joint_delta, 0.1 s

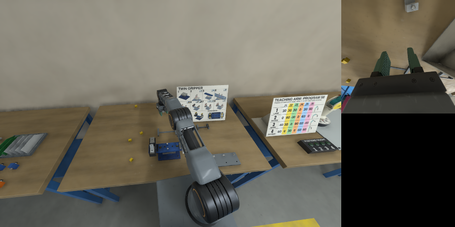R joints -9 73 38 0 69 -13, 686 95 84, 0 0 -100, 37 -93 0, 43. Torso joints 585. Base. Head -10 46. Camera 15 153 763, 69 -12 -72, -17 -98 0

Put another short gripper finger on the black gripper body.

R500500501500500500500 B537500499 E501500
